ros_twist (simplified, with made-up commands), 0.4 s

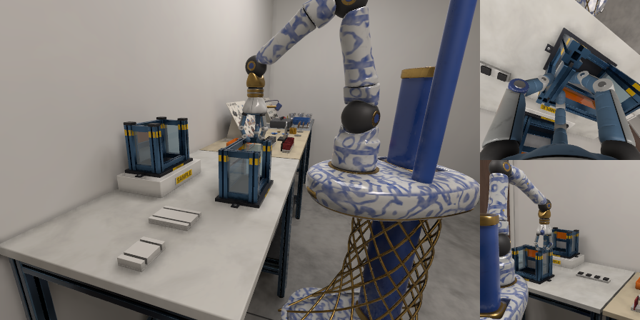R 365 -171 180, 0 1 -100, 51 86 1, 27, tips 0 -19 147, 20 12 147, -19 12 147. Base. Camera 603 699 355, -20 -94 -28, -98 20 1

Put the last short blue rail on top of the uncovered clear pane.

twist: {linear: {x: -0.002, y: -0.001, z: -0.016}, angular: {x: 0.00, y: 0.00, z: 0.00}}
gripper: {position: 0.012}
thumb: {thumb_x: 0.000, thumb_y: 0.000, thumb_z: 0.000}
index: {index_x: 0.000, index_y: 0.000, index_z: 0.000}
middle: {middle_x: 0.000, middle_y: 0.000, middle_z: 0.000}
cmd_vel: {linear: {x: 0.000, y: 0.000}, angular: {z: 0.000}}
